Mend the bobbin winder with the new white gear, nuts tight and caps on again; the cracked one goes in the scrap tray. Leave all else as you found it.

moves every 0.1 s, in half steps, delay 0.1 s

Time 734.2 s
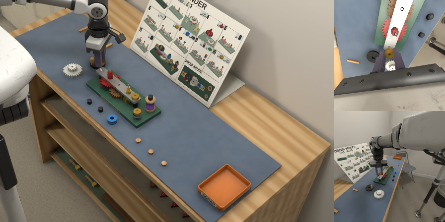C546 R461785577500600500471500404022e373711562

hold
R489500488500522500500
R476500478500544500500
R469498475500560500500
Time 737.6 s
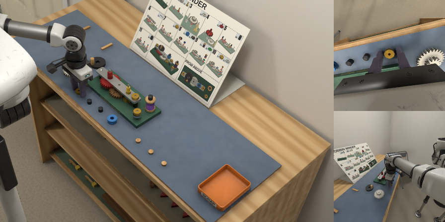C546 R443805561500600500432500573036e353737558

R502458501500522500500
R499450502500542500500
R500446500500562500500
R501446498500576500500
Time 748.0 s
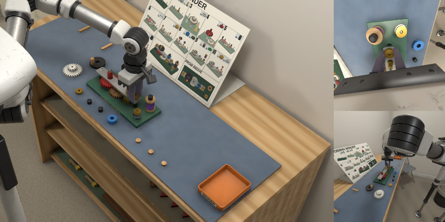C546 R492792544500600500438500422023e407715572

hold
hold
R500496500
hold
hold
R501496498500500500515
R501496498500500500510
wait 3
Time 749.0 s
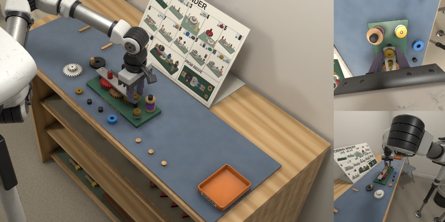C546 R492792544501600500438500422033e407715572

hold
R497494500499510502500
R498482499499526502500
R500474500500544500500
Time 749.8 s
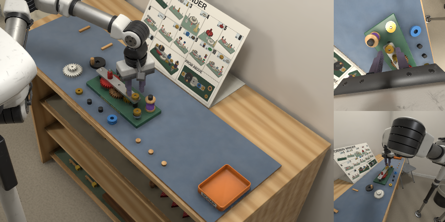C546 R491786544500600500407500463033e406717572

R500496500500608500500
R501500498500612500500
R500500500500612500500
R502500501500612500500
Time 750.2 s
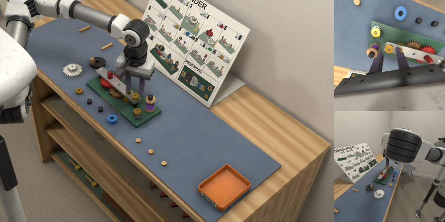C546 R491785544500600500408500540033e406722574

R502500501500612500500
R500500500500612500500e502532507
R498500499500612500500
R498502499500614500500
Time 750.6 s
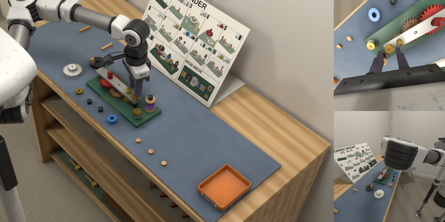C546 R491785544500600500467500594033e407728575

R501502498500614500500
R501500498500612500500
R500498500500612500500
R500500500500612500500
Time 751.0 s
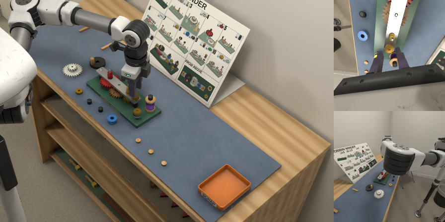C546 R492785544500600500548500588033e407733576

R500500500500612500500
R501500498500614500500
R500500500500614500500
R502500501500612500500
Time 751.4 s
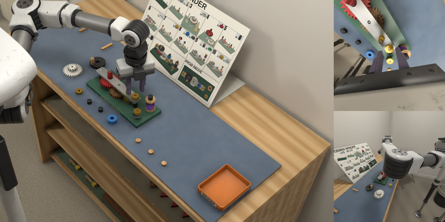C546 R492785544500600500597500524033e408737576

R500500500500612500500e507522501
R501500498500612500500
R501502498500612500500e498484499
R500502500502612501500
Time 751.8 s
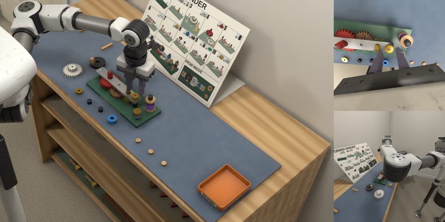C546 R492785544501600500583499445033e408741577

R499498502502608501500
R500498500500600500500
R500500500500590500500
R500500500500576500500
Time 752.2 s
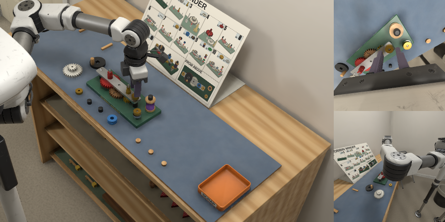C546 R492785544500600500522500402033e408740576

R500500500500562500500
R499506502500542500500
R499516502500520500500
R499522502
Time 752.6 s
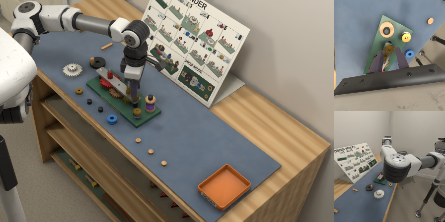C546 R492786544500600500482500402033e408741576

R500522500
R500520500
R500516500
R500510500500500500467
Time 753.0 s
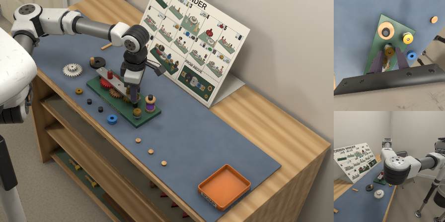C546 R492791544500600500482500402033e408744577

hold
hold
hold
hold
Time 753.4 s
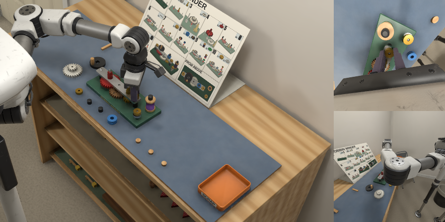C546 R492792544500600500481500402022e408744577

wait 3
R502500501500488500500
R500500500500472500500
R500500500500460500500
R500500500500454500500
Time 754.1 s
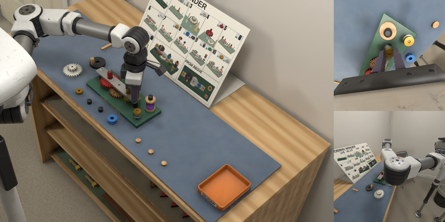C546 R492792544500600500495500400022e408744577

R500502500500446500500
R500502500500436500500
R500502500500426500500
R500502500500420500500
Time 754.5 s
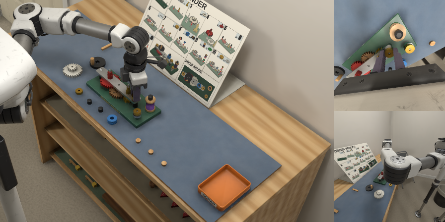C546 R492792544500600500537500407022e408743577

R500502500500414500500
R500502500500410500500e500498500
R500502500500410500500
R500502500500410500500
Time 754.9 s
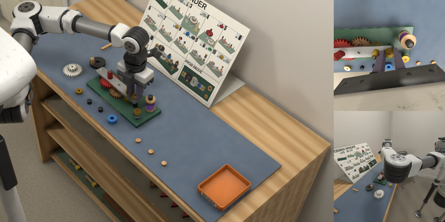C546 R492792544500600500585500447022e407741577

R500502500500410500500
R500502500500408500500
R500502500500408500500
R500500500500410500500
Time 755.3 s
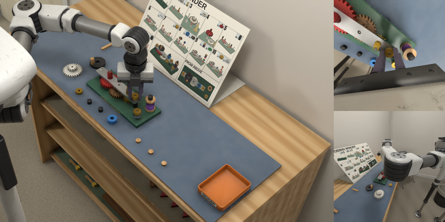C546 R492791544500600500599500512022e407739576

R500500500500410500500
R500502500500408500500e500496500
R500502500500408500500
R500502500500410500500
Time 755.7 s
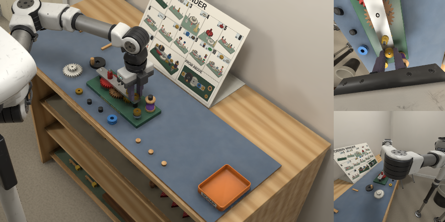C546 R492791544500600500571500571022e407737576

R500500500500410500500
R500500500500408500500
R500500500500408500500
R500500500500408500500
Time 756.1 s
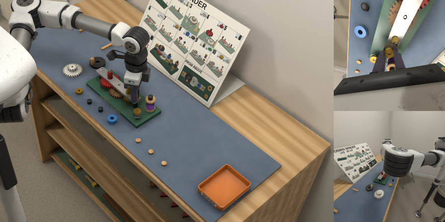C546 R492791544500600500511500599022e407735576

R500500500500410500500
R502500501500410500500
R502500501500408500500
R500500500500408500500e500492497
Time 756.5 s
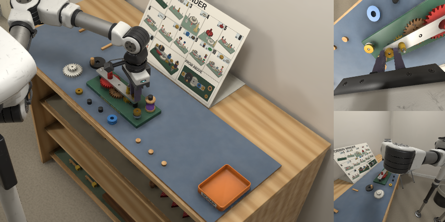C546 R492791544500600500447500585022e407731576

R500500500500410500500
R500500500500410500500
R500500500500408500500
R500500500500408500500
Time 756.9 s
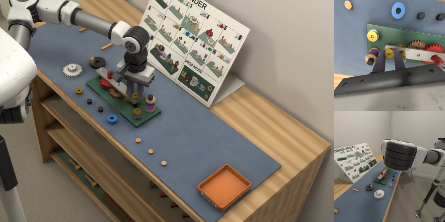C546 R492791544500600500406500534022e407729575

R500500500500410500500
R500500500500414500500e498488499
R500500500500420500500
R500500500500426500500
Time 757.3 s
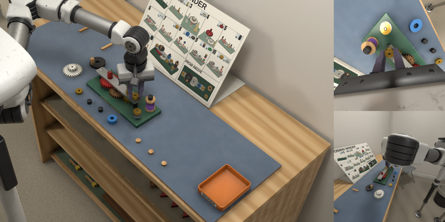C546 R492791544500600500405500470022e407725574

R500500500500436500500
R500500500500444500500
R498500499500452500500
R498500499500462500500
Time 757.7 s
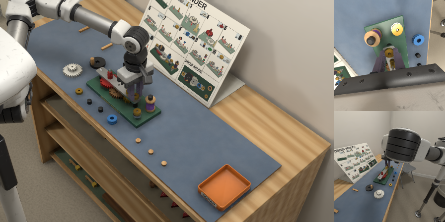C546 R492791544500600500428500431022e407722574

R498500499500480500500
hold
hold
R498500499500500500515
R498500499500500500511
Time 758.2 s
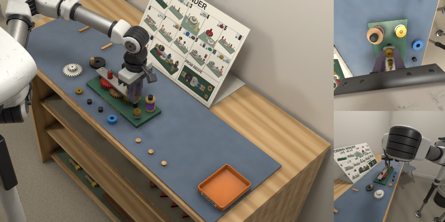C546 R492791544500600500438500422022e407720573

hold
hold
R500498500500504500500
R502490501500518500500
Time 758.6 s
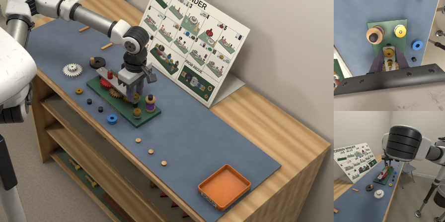C546 R491791544500600500438500422033e407720573

R502480501500536500500
R500476500500552500500
R500478500500566500500e497512503
R500484500500580500500
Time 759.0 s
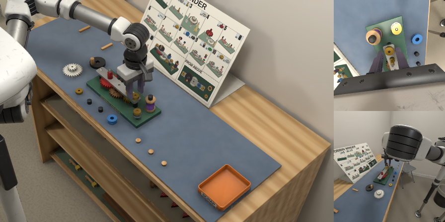C546 R492788544500600500421500439033e406720573

R500490500500592500500
R500496500500602500500
R500498500500608500500
R500500500500612500500
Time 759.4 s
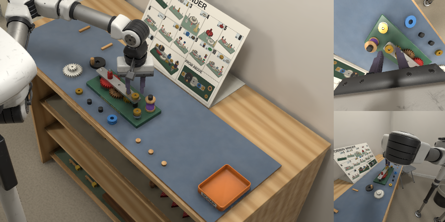C546 R491785544500600500400500500033e406724574

R499502502500614500500e501532506
R500502500500612500500
R501500498500612500500
R503500500500612500500
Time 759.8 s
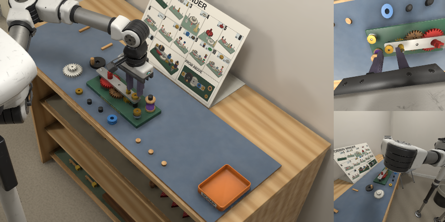C546 R491786544500600500432500573033e407730575

R502500501500614500500
R500500500500614500500
R500502500500612500500
R500502500500612500500
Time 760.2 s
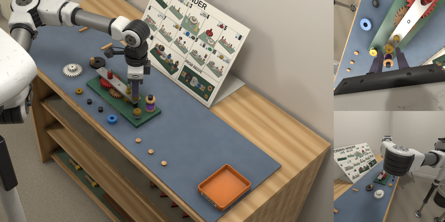C546 R492785544500600500509500600033e407734576

R500500500500612500500
R500500500500612500500e503524503
R500500500500612500500
R500500500500614500500
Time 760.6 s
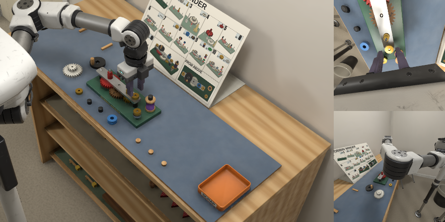C546 R492786544500600500579500561033e408738576

R500500500500614500500
R501500498500612500500e498482499
R500500500500612500500
R498500499500612500500
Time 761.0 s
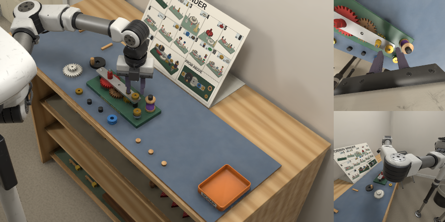C546 R492786544501600500599499483033e408739576

R500500500500612500500
R500500500502610501500
R500498500502606501500
R500498500500596500500
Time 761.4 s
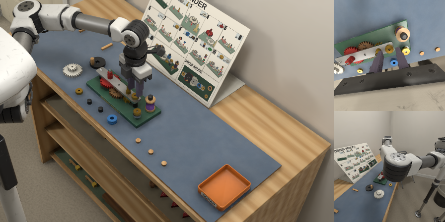C546 R492786544500600500555500416033e408741576

R500500500500584500500
R500500500500568500500
R501502498500554500500
R500510500500530500500
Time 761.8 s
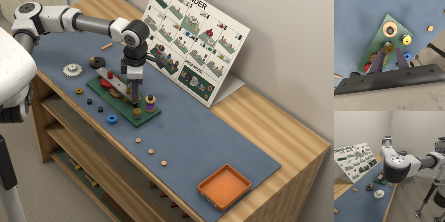C546 R492785544500600500495500400033e409742577

R500518500500510500500
R500522500
R500522500
R500518500
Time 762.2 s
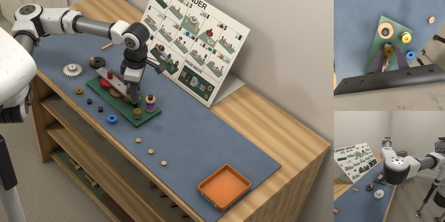C546 R492789544500600500481500402033e408744577

R500512500500500500467
R500506500
hold
hold
